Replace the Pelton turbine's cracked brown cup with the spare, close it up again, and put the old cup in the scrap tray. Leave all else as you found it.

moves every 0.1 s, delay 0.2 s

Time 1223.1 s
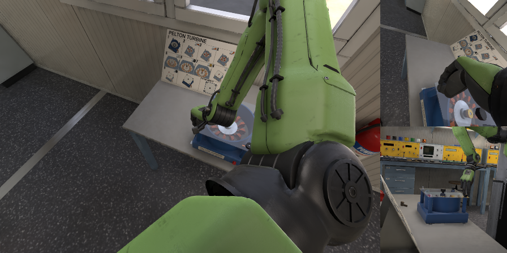C557 R509640340503600496459504591007t521539622i523553622m507569628r490543555e548528343 E463557

Rt495482502i501526503m500505498r500499506
Rt497490501i500526503m500501499r500499505
Ri499506501r500499505
R498500498i499496500m500498500r500498504
Ri500493500r500499503
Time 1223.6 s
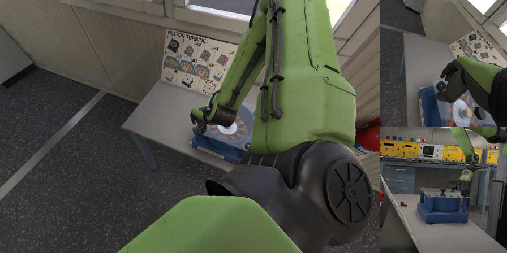C557 R509641340503600497459504591044t516519624i524581625m506576625r490542562e548528342 E463557

Rt499500500
hold
hold
hold
R500499500
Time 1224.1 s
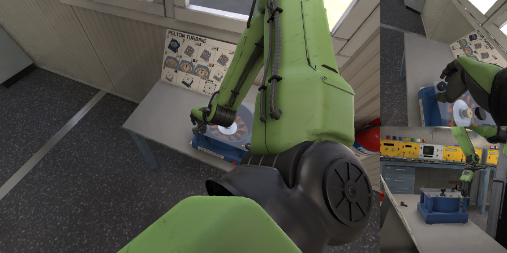C557 R509641340504600497459504591040t515519624i524574625m506574625r490540566e547528342 E463557

R500499500
hold
hold
R499497500e499497500
R499491500e499491500
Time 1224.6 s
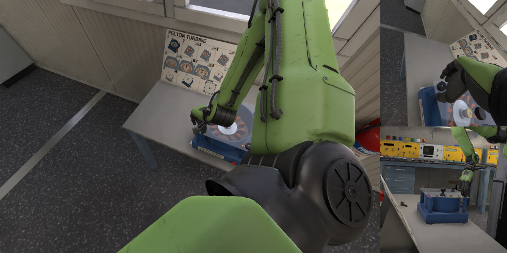C557 R509641340503600497459504591040t515519624i524574625m506574625r490540566e547528342 E463557

R500484500e500484500
R500481500e500481500
R500484500e500485500
hold
hold
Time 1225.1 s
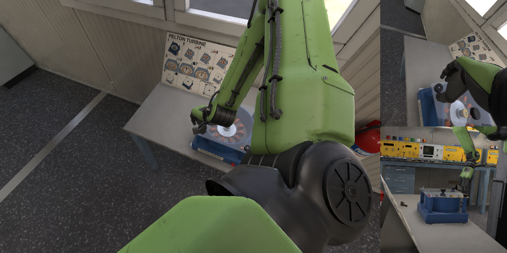C557 R509641340504600497459504591040t515519624i524574625m506574625r490540566e547527343 E463557

hold
B503500497
B513500489
B526499477
R499501502 B540499465
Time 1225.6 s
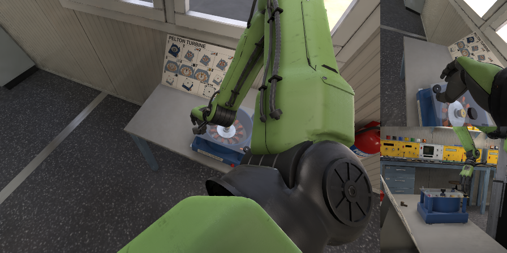C557 R509641341504600497459504591040t515519624i524574625m506574625r490540566e547528344 E463557

B551498457
B558498450
B561497445
R501500500 B562497444
B560497447
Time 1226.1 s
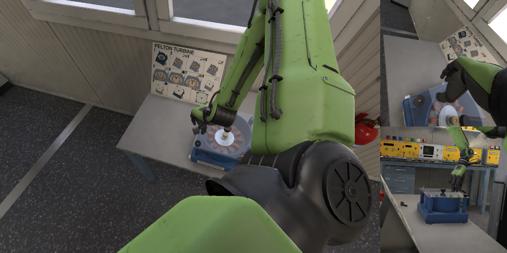C557 R509641340504600497459504591040t515519624i524574625m506574625r490540566e548528344 E463557

B553498454
B543498462
B531499472
R501498497 B517499485
hold
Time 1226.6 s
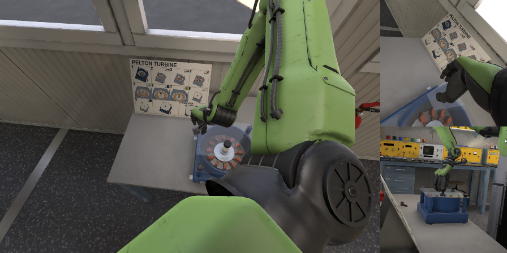C557 R510642340504600497459505591040t515519624i524574625m506574625r490540566e549528342 E463557

hold
hold
R499500500
hold
hold
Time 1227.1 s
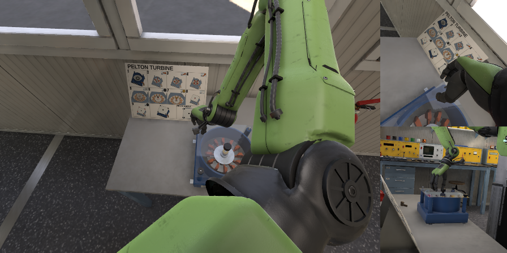C557 R509641340504600497459504591040t515519624i524574625m506574625r490540566e547528343 E463557

hold
hold
R500498504501500500500
R500497509502500501500
R500495515502501502500
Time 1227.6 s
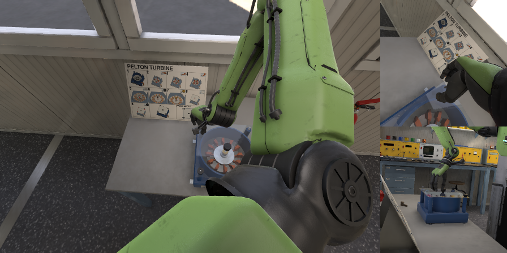C557 R509641340504600497459504591040t515519624i524574625m506574625r490540566e547528343 E463557

R502494519503501502500
R504494525504501502500
R507495530504501502500
R511497534503501503500
R516501535502500503500
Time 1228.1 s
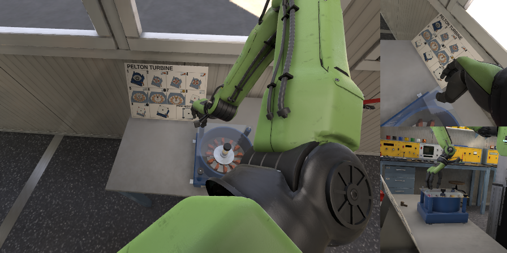C557 R510639351500600503460498592040t515519624i524574625m506574625r490540566e558528340 E463557

R521505533
R525509529500499501500
R527512523499499501500
R528514517498499501500
R527514512498499501500
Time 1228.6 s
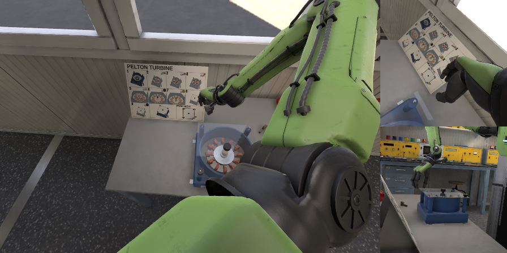C557 R520641368497600504460495591040t515519624i524574625m506574625r490540566e576535332 E463557

R525513510498498501500
R522512507498498500500
R521512505498499500500
R520511503498499500500
R519510502498499500500
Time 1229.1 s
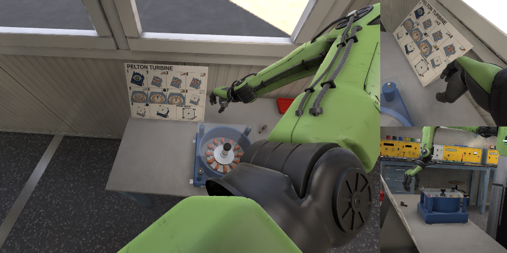C557 R533648373496600500457498590040t515519624i524574625m506574625r490540566e585543326 E463557

R518509501498499500500
R517509501498499500500
R517508500
R516508499499499499500
R516507499499499500500
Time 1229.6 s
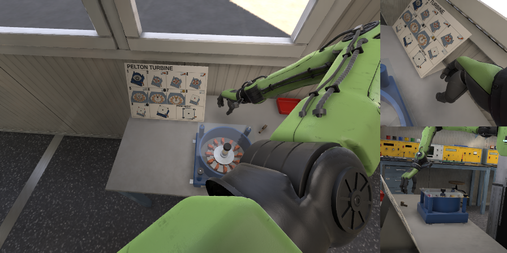C557 R542653374495600496456501590040t515519624i524574625m506574625r490540566e589546323 E463557

R515507499498499500500
R516507499
R516507498499499500500
R517507497499499500500
R517507497498499500500
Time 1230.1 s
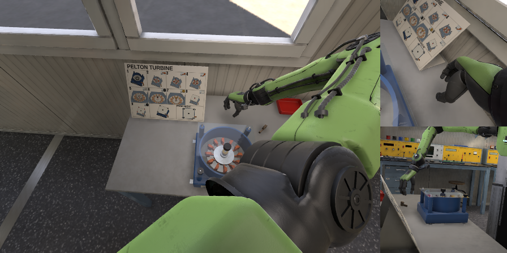C557 R552658373495600494454503589040t515519624i524574625m506574625r490540566e593550319 E463557

R518507497498499500500
R518507497
R520507495499499499500
R520507494498499500500
R522508493498499500500
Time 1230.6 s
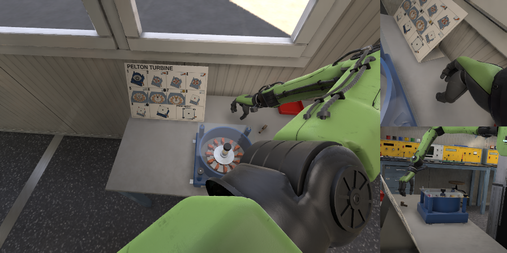C557 R561662371495600491452505588040t515519624i524574625m506574625r490540566e596553315 E463557

R523508493498499500500
R523508492
R524508491499499500500
R525507490499499500500
R526506490498499500500
